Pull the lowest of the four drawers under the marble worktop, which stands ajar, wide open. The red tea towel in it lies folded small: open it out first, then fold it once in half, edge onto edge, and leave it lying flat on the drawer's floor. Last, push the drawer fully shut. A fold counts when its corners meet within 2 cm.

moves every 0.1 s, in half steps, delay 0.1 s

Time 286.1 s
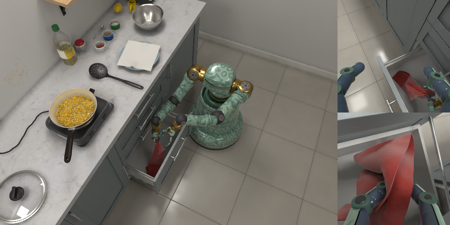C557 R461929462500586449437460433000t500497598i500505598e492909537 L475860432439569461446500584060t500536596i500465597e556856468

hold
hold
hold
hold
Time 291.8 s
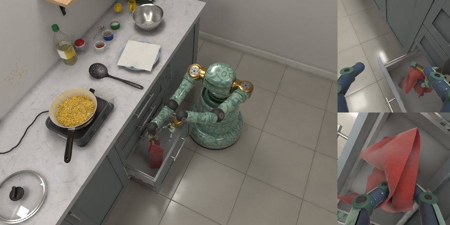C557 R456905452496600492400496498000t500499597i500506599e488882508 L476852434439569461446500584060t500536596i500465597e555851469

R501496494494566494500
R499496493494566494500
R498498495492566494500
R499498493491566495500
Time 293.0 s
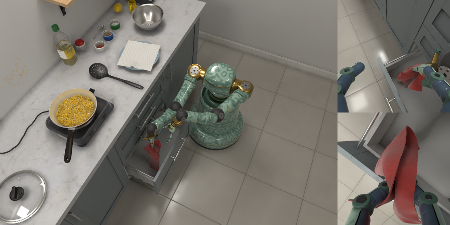C557 R454905447492598483484515597000t500500597i500507599e494880502 L476852434439569461446500584060t500536596i500465597e555851469

R501498498498522499500
R502496501498512499500
hold
hold
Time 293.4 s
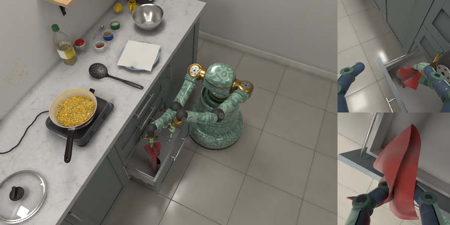C557 R453905446492598483495516599000t500500597i500506599e495879502 L476852434439569461446500584060t500536596i500465597e555851469

hold
hold
hold
hold
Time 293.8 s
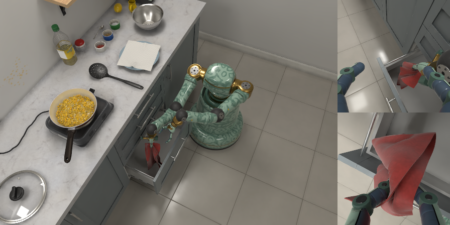C557 R453905446492598483495516599000t500500597i500506599e495879502 L476852434439569461446500584060t500536596i500465597e555851469

R504498505
hold
hold
hold
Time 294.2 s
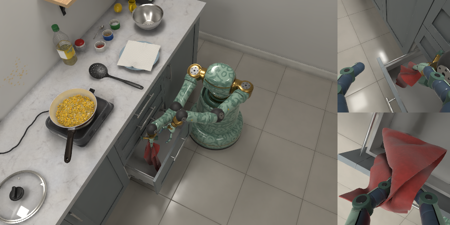C557 R454905446492598483495516599000t500500597i500506599e495880502 L476852434439569461446500584060t500536596i500465597e555851469

hold
hold
hold
hold
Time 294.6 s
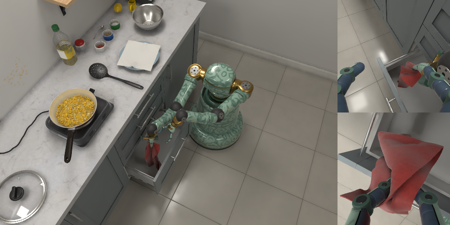C557 R454905446492598483494516599000t500500597i500506599e495880502 L476852434439569461446500584060t500536596i500465597e555851469

hold
hold
hold
hold
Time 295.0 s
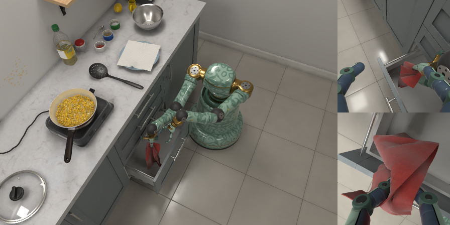C557 R454905446492598483494516599000t500500597i500506599e495880502 L476852434439569461446500584060t500536596i500465597e555851469

hold
hold
hold
hold
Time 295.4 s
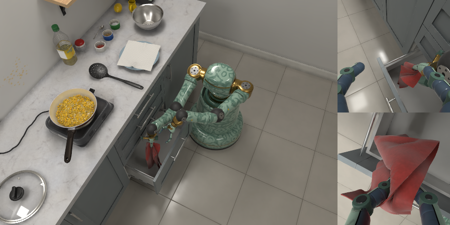C557 R454905446492598483494516599000t500500597i500506599e495880502 L476852434439569461446500584060t500536596i500465597e555851469

hold
hold
hold
hold
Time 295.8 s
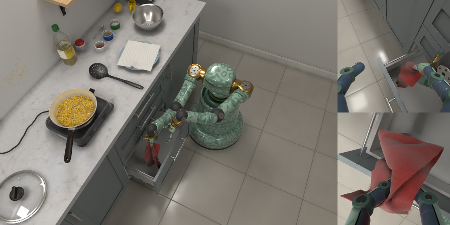C557 R454905446492598483494516599000t500500597i500506599e495880502 L476852434439569461446500584060t500536596i500465597e555851469

hold
hold
hold
hold
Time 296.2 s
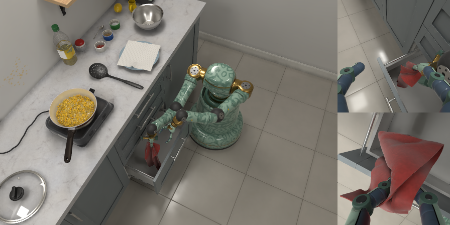C557 R454905446492598483494516599000t500500597i500506599e495880502 L476852434439569461446500584060t500536596i500465597e555851469

hold
hold
hold
hold
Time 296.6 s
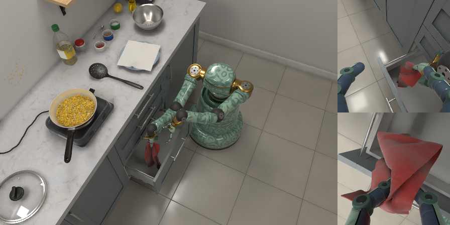C557 R454905446492598483494516599000t500500597i500506599e495880502 L476852434439569461446500584060t500536596i500465597e555851469

hold
hold
hold
hold
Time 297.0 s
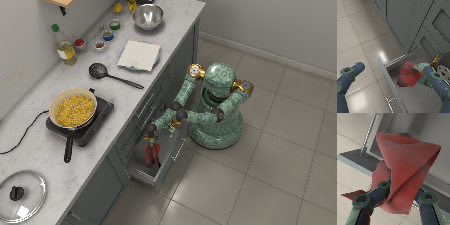C557 R454905446492598483494516599000t500500597i500506599e495880502 L476852434439569461446500584060t500536596i500465597e555851469

hold
hold
hold
hold
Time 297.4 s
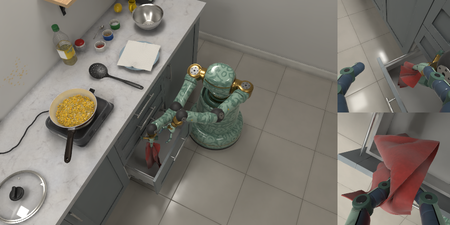C557 R454905446492598483494516599000t500500597i500506599e495880502 L476852434439569461446500584060t500536596i500465597e555851469

hold
hold
R498498495495506502500
R494498490490510502500
R490498485486514501500
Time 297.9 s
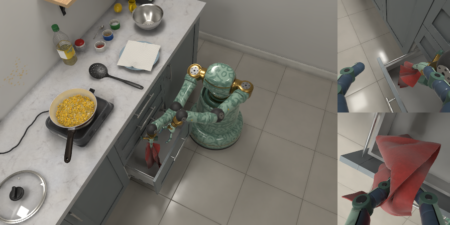C557 R453905445491598480498520598000t500500597i500506599e495880502 L476852434439569461446500584060t500536596i500465597e555851469

R488500480482518504500
R487500477482520504500
R486500479480520503500
R488500480480518503500
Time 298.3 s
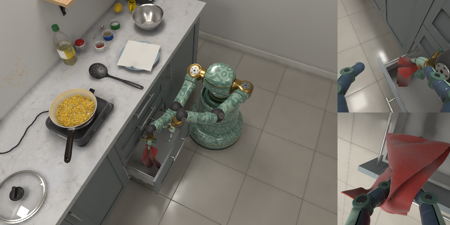C557 R449906440485594469511533594000t500499597i500506599e495879502 L476852434439569461446500584060t500536596i500465597e555851469

R489502483483518502500
R491500486487514502500
R495498493492508503500
hold
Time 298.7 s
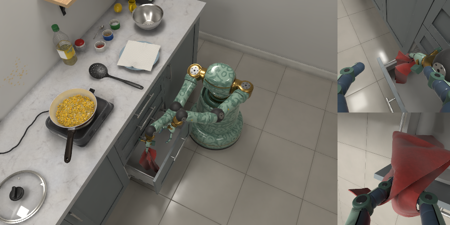C557 R447906436480590461520542588000t500500597i500507599e495878501 L476852434439569461446500584060t500536596i500465597e555851469

hold
hold
R504496502
hold
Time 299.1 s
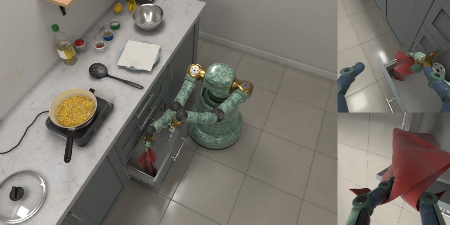C557 R446906436480590461520543588000t500500597i500507599e495878501 L476852434439569461446500584060t500536596i500465597e555851469

hold
hold
hold
hold
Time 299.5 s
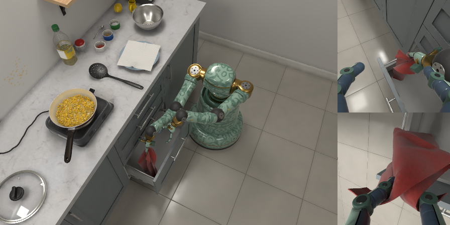C557 R447906436480590461520543588000t500500597i500507599e495878501 L476852434439569461446500584060t500536596i500465597e555851469

hold
hold
hold
hold
hold
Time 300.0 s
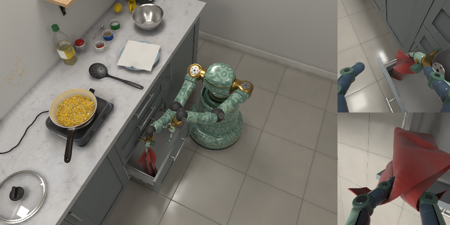C557 R447906436480590461520543588000t500500597i500507599e495878501 L476852434439569461446500584060t500536596i500465597e555851469

hold
hold
hold
hold
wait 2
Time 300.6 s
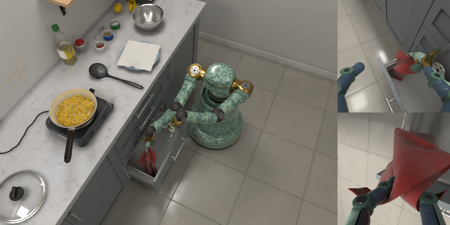C557 R447906436480590461520543588000t500500597i500507599e495878501 L476852434439569461446500584060t500536596i500465597e555851469

hold
hold
hold
hold
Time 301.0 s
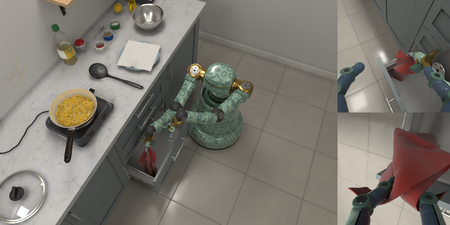C557 R447906436480590461520543588000t500500597i500507599e495878501 L476852434439569461446500584060t500536596i500465597e555851469

hold
hold
hold
hold
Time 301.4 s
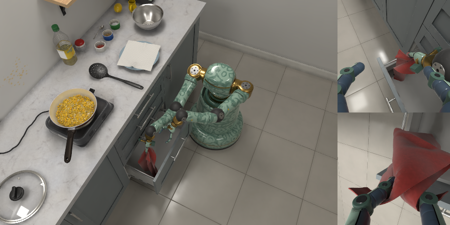C557 R447906436480590461520543588000t500500597i500507599e495878501 L476852434439569461446500584060t500536596i500465597e555851469

hold
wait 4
R495506504
R489514508
R490518511501502498500
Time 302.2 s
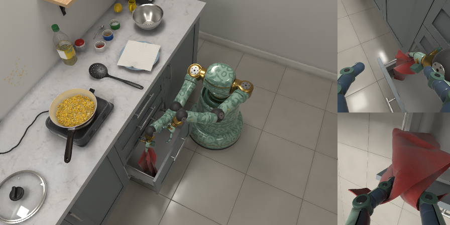C557 R445908436480590461520542588000t500500597i500507599e494878502 L476852434439569461446500584060t500536596i500465597e555851469

R493520512
R501522514504500497500
R508524515506500497500
R512524515508500497500
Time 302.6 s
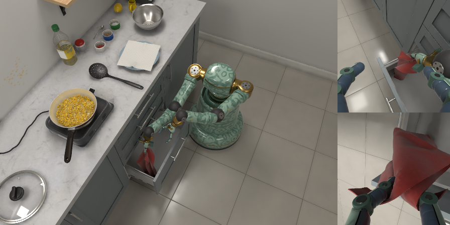C557 R444913438481591463521540589000t500500597i500507599e493879503 L476852434439569461446500584060t500536596i500465597e555851469

R514524516508500497500
R516522517507500495500
R517522520507500495500
R518524521509500496500
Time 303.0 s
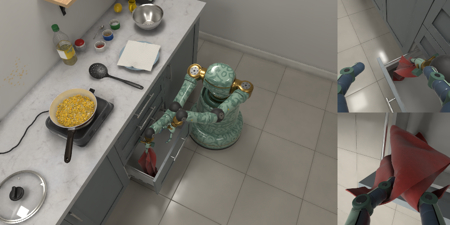C557 R446919442484594469523534591000t500500597i500507599e494883504 L476852434439569461446500584060t500536596i500465597e555851469

R522526523511500497500
R522524523512500495500
R522524523510500494500
R524526524510500494500e503520511
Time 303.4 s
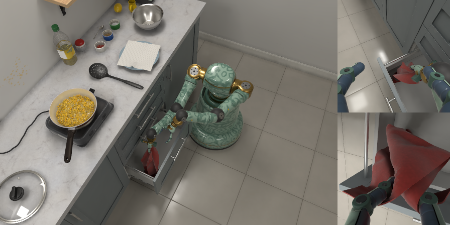C557 R450925446488596476524526594000t500500597i500507599e497888505 L476852434439569461446500584060t500536596i500465597e555851469

R522526523510500494500
R521524525509500496500
R522524523509498496500
R521524525509500496500
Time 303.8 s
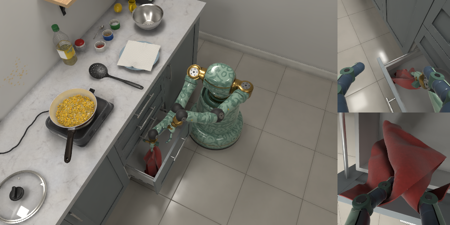C557 R455931451491598483524519595000t500500597i500506599e498893508 L476852434439569461446500584060t500536596i500465597e555851469

R519524524509500496500
R517522523509500496500
R515516519506500497500
R510508512
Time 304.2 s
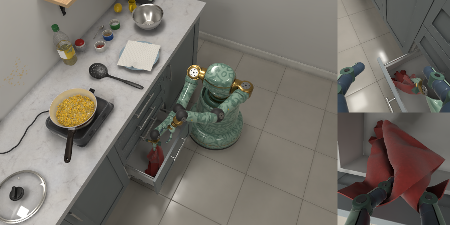C557 R458936456495599490525511596000t500500597i500506599e500897510 L476852434439569461446500584060t500536596i500465597e555851469

hold
hold
hold
hold
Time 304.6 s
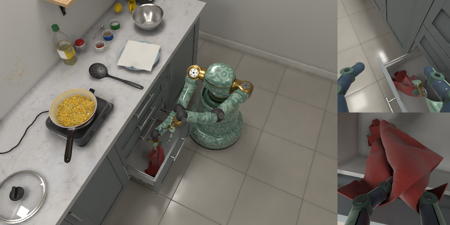C557 R459937456495599490525511596000t500500597i500506599e501897510 L476852434439569461446500584060t500536596i500465597e555851469

hold
hold
hold
R499476497502494501500 L514500499494504499500t500495500i500504500
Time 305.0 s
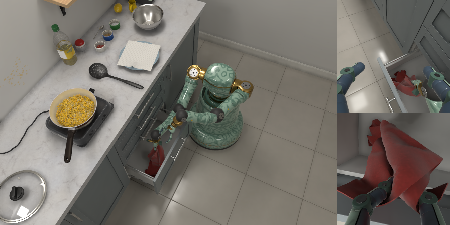C557 R459937456495599490525511596000t500500597i500506599e501897510 L476852434439569461446500584060t500536596i500465597e555851469

R497454494501488503500 L526504498488510496500
R496438491498484504500 L533508497485514494500e534524470
R497432489498482504500 L538508497482516495500t500497500i500504500e537526468
R495428488498482504500 L540508496482516495500t500491500i500514499
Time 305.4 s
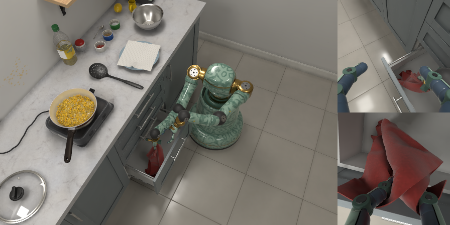C557 R458928455495599489515511598000t500500597i500506599e499893508 L481853433438568460453509588052t500531596i500469597e562856463

R495428488500482504500 L539508498483518493500t500501500i500504500
R493428487500478504500 L538510497480520494500t500492499i500515497
R495434488500470504500 L538512497477520492500t500504500i500493500
R497454489500458509500 L532518503474524489500t500503500i500493500
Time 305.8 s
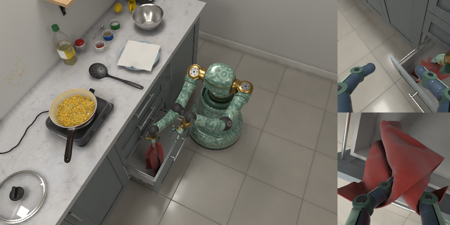C557 R456913451493599488499512599000t500500597i500507599e496886505 L489856432436565459466524591035t500526596i500479596e570862458

R496474491500446513500 L525522509471528487500
R494484490501436516500 L522526509467532485500
R492488489501430519500 L522530509465536484500
R495488488501426519500 L522530509463538485500
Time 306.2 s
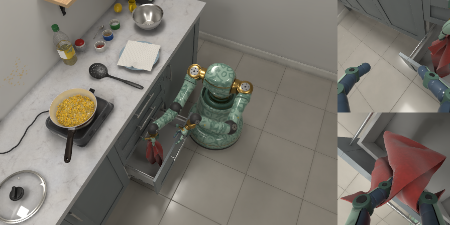C557 R454907449489598485457509590000t500500597i500507599e494884505 L494861434433562459490547588049t500530596i500471597e578867455

R495486488501424519500 L524530510463536485500
R494486490501424519500 L523530512464536483500
R492486489500426521500 L521532511464536483500
R492488489501426519500 L521530511464536483500
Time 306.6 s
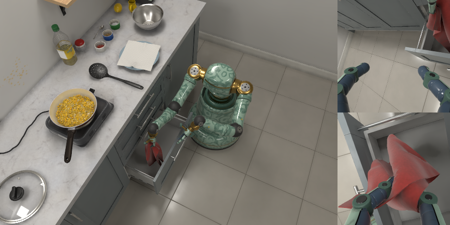C557 R453905446485597478415499552000t500500597i500507599e491883506 L498868436430560461520569570049t500530596i500470597e586871453

R494490490501426519500 L521530511463536485500
R496492495505426521500 L514530512461536484500e532502494
R499492497508426523500 L509528514460536486500
R500494500511426522500 L506526514461536488500
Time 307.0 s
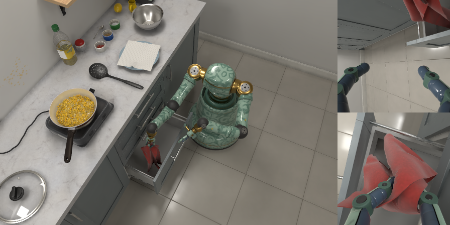C557 R451903443485595473401484499000t500500597i500507599e488881507 L502875438427558463544581539049t500530596i500470597e593872452

R502496501513428523500 L504528514461534488500
R499496502512428524500 L502528513459534487500
R499496502512428524500 L504528514460534486500
R502496501513428523500 L504526514462536487500
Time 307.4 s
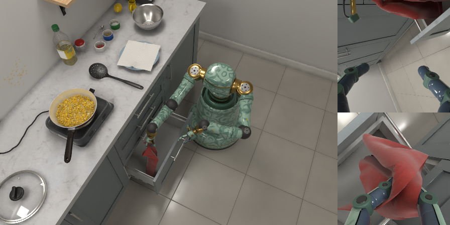C557 R451903443483595473421470447000t500500597i500507599e486880509 L502882441423554467558582500049t500530596i500470597e597872452

R502496501513426523500 L504526514461536488500
R500496500513426523500 L503526515459534487500
R499496502511428522500 L501528514459534487500
R502496505512428520500 L500526513463534489500
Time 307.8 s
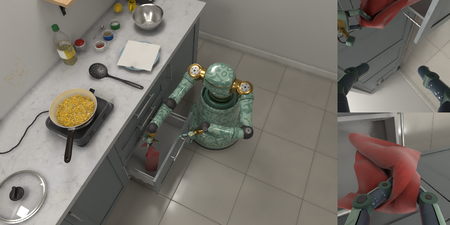C557 R450902443482594472466468412000t500500597i500507599e484879510 L503888444420553471560570461049t500530596i500470597e600872451

R505496507516426517500 L500524513464532490500
R507496513518426514500 L495520513465528493500
R509498516519426510500 L491518513466526496500
R509498518520426509500 L490516515468526497500e490492497
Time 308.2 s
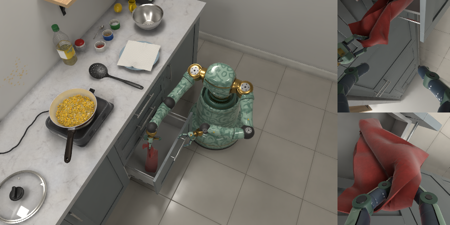C557 R451902444486596474522478405000t500499597i500506598e482878512 L501893447418551476552551432049t500530596i500470597e600871451

R509498518520426509500 L490516515468526497500
R511496517520426509500 L490516515468528497500
R511496517520426509500 L490516515468528497500
R510498519520426509500 L491518513468526497500
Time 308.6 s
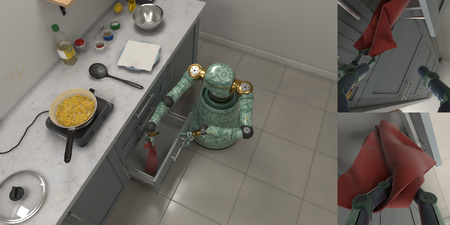C557 R453902448492598483570494429000t500499597i500506598e480875512 L499897450415548481537531412049t500530596i500470597e598869451

R511498517520428509500 L491516513468524497500
R510498515519438508500 L491514513472522497500
R509498514515448506500 L492512511477520497500
R508496511512460504500 L496508507483514498500
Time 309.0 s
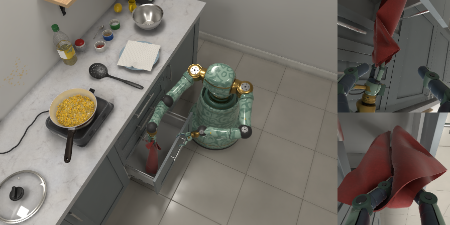C557 R455902451492599493596506472000t500499597i500506599e479874512 L496901452413547486521509403049t500530596i500470597e595868451

R505498507508472502500 L497504505488510501500
R504498505505482503500 L498502504493506501500
R504498505504490502500 L500502504496504500500
hold
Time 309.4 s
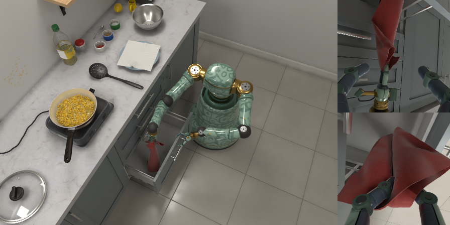C557 R455902452491600497599509491000t500499597i500506599e479873512 L496902453412547488514501401049t500530596i500470597e595868451

L501498503498500499500
L502498501
hold
hold
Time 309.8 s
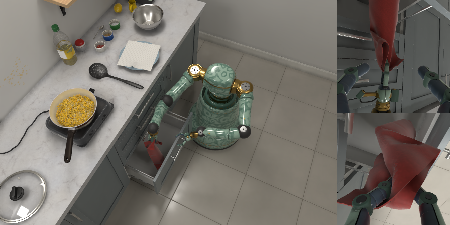C557 R456902452491600498599509492000t500499597i500506599e479873512 L496902453412547488514500401049t500530596i500470597e594868451

hold
hold
hold
hold
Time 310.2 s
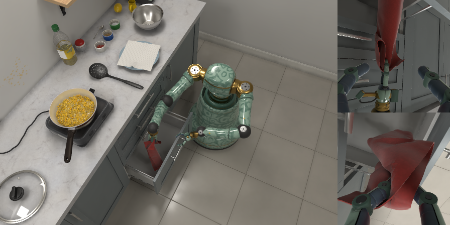C557 R456902452491600498599509492000t500499597i500506599e479873512 L496902453412547488514500401049t500530596i500470597e594868451

hold
hold
hold
hold
